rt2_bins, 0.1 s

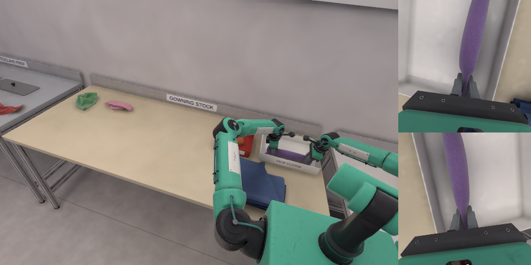R 763 -112 48, 21 20 -96, 98 -2 21, 12. L 769 76 48, 20 -20 -96, -98 2 -21, 13. Base. Camera -276 296 901, 76 19 -62, 29 -95 7

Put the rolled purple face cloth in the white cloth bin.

0 124 128 126 128 131 128 237 125 128 126 127 130 129 237 128 128 128
